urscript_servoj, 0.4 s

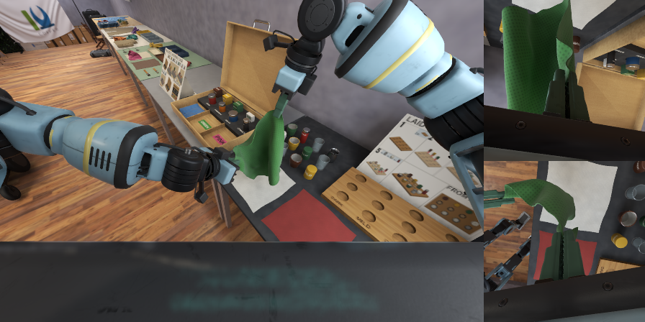R joints 102 28 -71 91 93 -99 5, 485 -99 1195, 11 18 -98, 86 -51 0, 2. L joints 108 32 -115 130 26 -55 -95, 427 23 1052, 63 -46 -62, 62 78 5, 2. Torso joints 514. Base. Head 0 49. Camera 94 0 1437, 66 0 -75, 0 -100 0
servoj([1.7811, 0.4818, -1.2341, 1.5885, 1.6191, -1.7299, 0.0853]) # right
rq_move(251) # right
servoj([1.8763, 0.5665, -2.0079, 2.2668, 0.4605, -0.9584, -1.6549]) # left
rq_move(251) # left
set_torso([0.514])
set_base([0.000, 0.000, 0.0000])
set_head([0.0016, 0.8508])

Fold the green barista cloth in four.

servoj([1.7671, 0.4994, -1.2134, 1.5242, 1.6492, -1.7514, -0.2168]) # right
rq_move(255) # right
servoj([2.0598, 0.5447, -2.0277, 2.2658, 0.8254, -0.8931, -1.8049]) # left
rq_move(253) # left
set_base([0.000, 0.000, -0.0002])
